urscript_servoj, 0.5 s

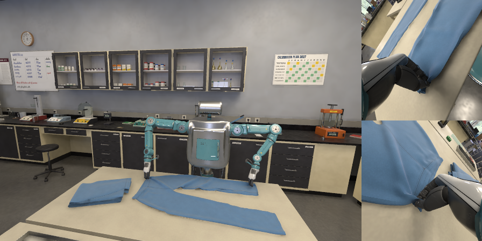R joints 6 100 -59 109 25 -11 70, 276 -502 17, -19 0 -98, 98 2 -19, 0, tips 14 37 125, 19 51 125, 3 50 125. L joints 14 98 -77 133 -9 -25 79, 199 369 16, -17 8 -98, -90 38 18, 0, tips 15 -35 125, 20 -49 125, 5 -50 125. Torso joints 341. Base. Camera 1572 31 778, -97 -19 -18, -19 98 1
servoj([0.1027, 1.7477, -1.0315, 1.9090, 0.4364, -0.1868, 1.2192]) # right
rq_move(255) # right
set_thumb([0.014, 0.037, 0.125]) # right
set_index([0.019, 0.051, 0.125]) # right
set_middle([0.003, 0.050, 0.125]) # right
servoj([0.2358, 1.7189, -1.3376, 2.3196, -0.1626, -0.4401, 1.3750]) # left
rq_move(255) # left
set_thumb([0.015, -0.035, 0.125]) # left
set_index([0.020, -0.049, 0.125]) # left
set_middle([0.005, -0.050, 0.125]) # left
set_torso([0.341])
set_base([0.000, 0.000, 0.0000])

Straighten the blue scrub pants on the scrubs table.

servoj([0.2003, 1.7644, -1.1149, 1.9284, 0.3551, -0.1836, 1.2923]) # right
set_thumb([0.019, 0.069, 0.110]) # right
set_index([0.020, 0.036, 0.118]) # right
set_middle([0.005, 0.041, 0.120]) # right
servoj([0.2530, 1.7598, -1.3274, 2.3368, -0.1655, -0.4095, 1.3950]) # left
set_thumb([0.019, -0.068, 0.111]) # left
set_index([0.019, -0.033, 0.117]) # left
set_middle([0.005, -0.040, 0.120]) # left
set_base([0.000, 0.000, -0.0002])
